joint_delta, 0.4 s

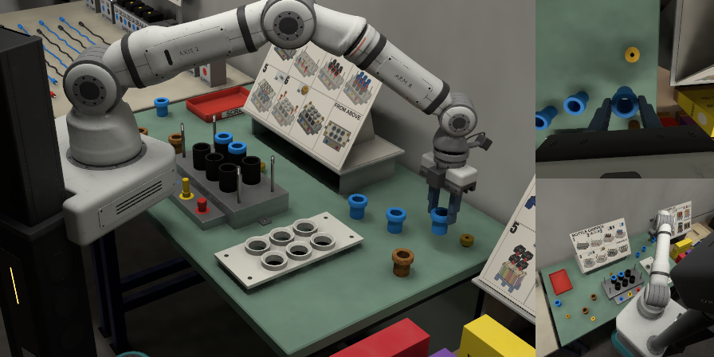R joints 59 65 60 0 55 -40, 424 -600 917, 0 0 -100, -33 -95 0, 42. Torso joints 613. Base. Camera -820 -1070 1731, 70 52 -50, 60 -80 1

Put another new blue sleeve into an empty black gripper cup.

R498490508500503502490 B500500500
